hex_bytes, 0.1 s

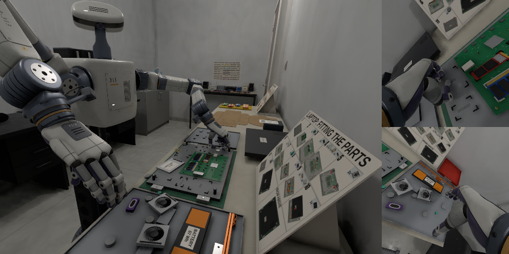R -182 230 319, 0 100 0, 94 0 -34, 96, tips 15 -12 123, 21 106 124, 4 106 125, -13 107 122, -28 104 102. L 146 374 833, 3 100 -1, -91 3 41, 15, tips 17 -26 107, 17 -68 108, 6 -43 75, -10 -40 66, -22 -39 60. Base. Camera 380, 1 30 95, 100 -3 0

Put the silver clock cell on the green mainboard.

8008008008008008000008008008008008008008008008008008008008008008007FA7FE8127F581A7FFD7A800800800800800800800800800800800800800800800800800800
